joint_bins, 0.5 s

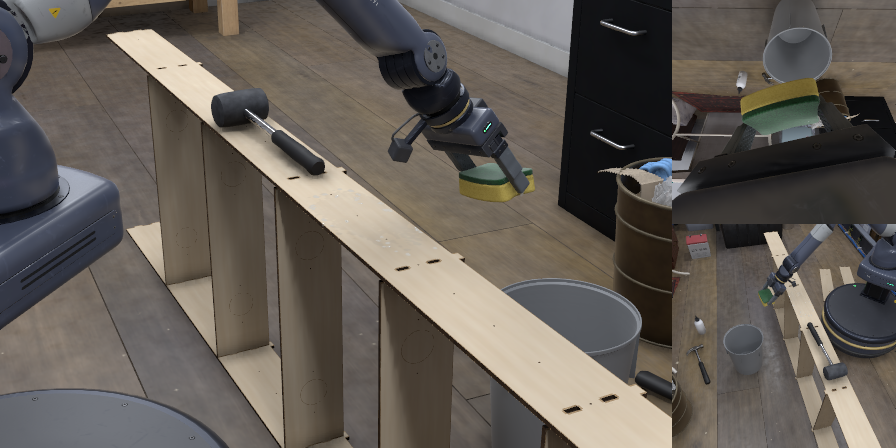R joints 40 67 69 -25 9 12, 561 -433 539, 40 -42 -82, 51 84 -18, 81. Torso joints 261. Camera -762 -752 1078, 84 36 -41, 38 -92 -1

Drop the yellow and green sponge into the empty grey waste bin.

125 183 23 192 174 59 186 128
